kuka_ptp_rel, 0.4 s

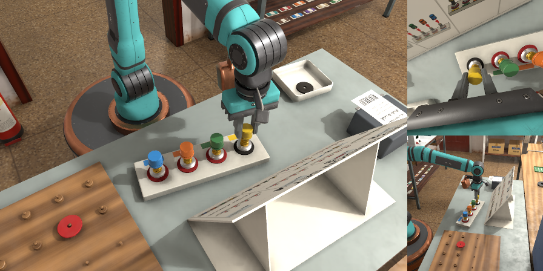R joints 20 5 98 0 77 -164, 664 -221 86, 0 0 -100, -60 -80 0, 29. Camera 866 -694 664, -36 54 -76, 83 55 -1

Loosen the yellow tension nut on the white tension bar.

GRIP(0.0)
